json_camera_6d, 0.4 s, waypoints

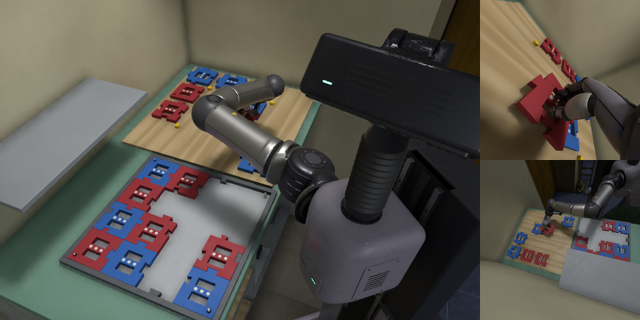R 3 -158 1283, -7 61 79, -78 -53 34, 11, tips 12 32 105, 18 56 106, 3 55 107, -8 34 54. Base. Camera 1655, 0 -73 -69
{"arm": {"position": [0.003, -0.158, 1.283], "rotation": [-0.626, 0.589, -0.511, -0.776, -0.532, 0.338], "gripper": 0.011, "thumb": [0.012, 0.032, 0.105], "index": [0.018, 0.056, 0.106], "middle": [0.003, 0.055, 0.107], "ring": [-0.008, 0.034, 0.054]}, "base": [0.000, 0.000, 0.000]}

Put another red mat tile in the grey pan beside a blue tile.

{"arm": {"position": [-0.120, -0.082, 1.203], "rotation": [-0.835, 0.433, -0.338, -0.550, -0.675, 0.493], "gripper": 0.000, "thumb": [0.013, 0.044, 0.101], "index": [0.018, 0.051, 0.105], "middle": [0.003, 0.048, 0.105], "ring": [-0.008, 0.034, 0.053]}, "base": [0.000, 0.000, 0.000]}
